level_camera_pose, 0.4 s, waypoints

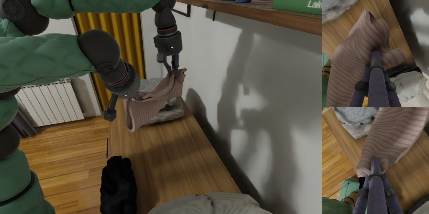R -93 287 456, 10 78 62, 97 -21 11, 9. L 40 272 575, 15 99 8, 97 -16 17, 11. Camera 645, -2 59 81, 100 3 0
R477572364510578562597479511009 L510568394515599508597484517011

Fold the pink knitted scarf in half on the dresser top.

R479580347511590542599489499006 L516579371518598505598482501007
